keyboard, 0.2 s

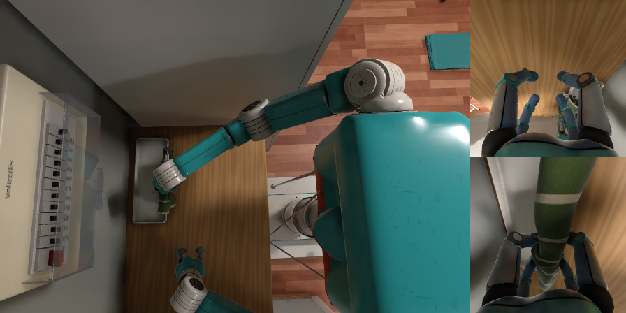R -236 1047 102, -28 96 0, 70 20 -69, 25, tips 0 -18 122, 19 0 122, 0 20 122, -20 0 122. L -134 1010 -136, -11 95 29, -70 13 -71, 44, tips 0 29 123, 29 0 123, 0 -29 123, -29 0 123. Base. Camera 1111, 0 98 18, 100 0 0

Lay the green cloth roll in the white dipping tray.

R> a20 f4 w6 j4 x4
